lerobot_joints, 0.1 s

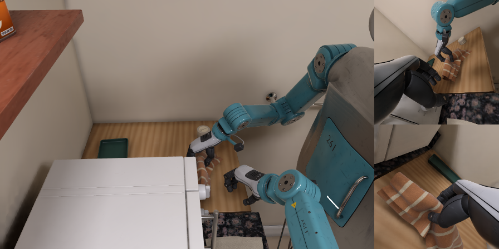R joints 2 32 -16 126 9 -82 37, 402 -262 969, 2 0 -100, 99 -13 2, 7, tips 16 36 123, 21 57 124, 5 59 124. L joints 73 31 -96 130 27 -52 55, 333 -43 1068, 13 -22 -97, -49 84 -26, 35, tips 15 -21 124, 21 -72 125, 4 -71 125. Torso joints 441. Base. Camera 542 472 1704, -10 -79 -60, -99 13 0
{"right_j1.pos": 1.5, "right_j2.pos": 31.8, "right_j3.pos": -15.7, "right_j4.pos": 126.3, "right_j5.pos": 9.3, "right_j6.pos": -81.8, "right_j7.pos": 36.9, "right_grip.pos": 7, "right_thumb_x.pos": 15.6, "right_thumb_y.pos": 36.3, "right_thumb_z.pos": 123.1, "right_index_x.pos": 20.9, "right_index_y.pos": 56.9, "right_index_z.pos": 124.4, "right_middle_x.pos": 4.6, "right_middle_y.pos": 58.8, "right_middle_z.pos": 124.3, "left_j1.pos": 73.3, "left_j2.pos": 31.3, "left_j3.pos": -96.2, "left_j4.pos": 130.2, "left_j5.pos": 26.6, "left_j6.pos": -52.1, "left_j7.pos": 55.1, "left_grip.pos": 37, "left_thumb_x.pos": 15.4, "left_thumb_y.pos": -21.4, "left_thumb_z.pos": 124.2, "left_index_x.pos": 21.1, "left_index_y.pos": -71.9, "left_index_z.pos": 125.1, "left_middle_x.pos": 3.8, "left_middle_y.pos": -71.3, "left_middle_z.pos": 125.2, "t1.pos": 441.1, "forward.pos": 0.0, "left.pos": 0.0, "turn_left.pos": 0.0}

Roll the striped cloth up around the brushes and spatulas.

{"right_j1.pos": 2.8, "right_j2.pos": 32.1, "right_j3.pos": -15.3, "right_j4.pos": 126.4, "right_j5.pos": 9.2, "right_j6.pos": -80.6, "right_j7.pos": 36.3, "right_grip.pos": 0, "right_thumb_x.pos": 16.3, "right_thumb_y.pos": 40.8, "right_thumb_z.pos": 121.9, "right_index_x.pos": 20.7, "right_index_y.pos": 53.5, "right_index_z.pos": 123.3, "right_middle_x.pos": 4.4, "right_middle_y.pos": 55.8, "right_middle_z.pos": 124.4, "left_j1.pos": 73.3, "left_j2.pos": 31.3, "left_j3.pos": -96.2, "left_j4.pos": 130.1, "left_j5.pos": 26.6, "left_j6.pos": -52.1, "left_j7.pos": 55.1, "left_grip.pos": 37, "left_thumb_x.pos": 15.5, "left_thumb_y.pos": -20.9, "left_thumb_z.pos": 124.5, "left_index_x.pos": 21.2, "left_index_y.pos": -71.8, "left_index_z.pos": 125.3, "left_middle_x.pos": 3.8, "left_middle_y.pos": -71.7, "left_middle_z.pos": 125.3, "t1.pos": 441.1, "forward.pos": 0.0, "left.pos": 0.0, "turn_left.pos": 0.0}
